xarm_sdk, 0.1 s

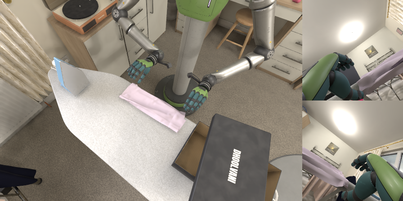R 526 -112 896, 92 -10 -39, 38 -4 92, 74, tips 15 3 124, 21 91 126, 4 91 125, -13 92 122, -28 94 108. L 546 189 898, 93 -10 -36, -36 2 -93, 73, tips 15 -3 125, 21 -91 126, 4 -91 126, -13 -92 122, -27 -93 108. Camera 900 217 1588, -39 -25 -89, -51 86 -2
right.set_servo_cartesian([526.1, -112.0, 896.0, 112.8, 0.1, 83.9])
right.set_gripper_position(653)
right.move_thumb(14.9, 2.8, 124.4)
right.move_index(20.9, 91.5, 125.9)
right.move_middle(4.1, 91.5, 125.4)
right.move_ring(-12.6, 92.1, 122.0)
right.move_little(-28.2, 93.8, 107.5)
left.set_servo_cartesian([546.1, 189.0, 898.2, -111.3, -1.1, -95.5])
left.set_gripper_position(649)
left.move_thumb(14.9, -2.9, 124.9)
left.move_index(21.5, -91.4, 126.1)
left.move_middle(3.7, -91.0, 125.6)
left.move_ring(-12.8, -91.7, 121.6)
left.move_little(-27.4, -92.7, 107.9)

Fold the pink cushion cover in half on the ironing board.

right.set_servo_cartesian([519.8, -106.7, 890.5, 116.0, 0.0, 83.9])
right.set_gripper_position(850)
right.move_thumb(14.9, -11.8, 123.4)
right.move_index(20.9, 105.2, 124.9)
right.move_middle(4.1, 106.0, 125.4)
right.move_ring(-12.6, 104.7, 122.0)
right.move_little(-28.2, 104.3, 102.3)
left.set_servo_cartesian([542.5, 186.6, 892.4, -114.7, -1.0, -95.4])
left.set_gripper_position(850)
left.move_thumb(14.9, 11.2, 123.4)
left.move_index(20.4, -102.7, 125.0)
left.move_middle(3.7, -106.3, 125.6)
left.move_ring(-12.8, -102.8, 121.6)
left.move_little(-27.9, -103.1, 102.3)
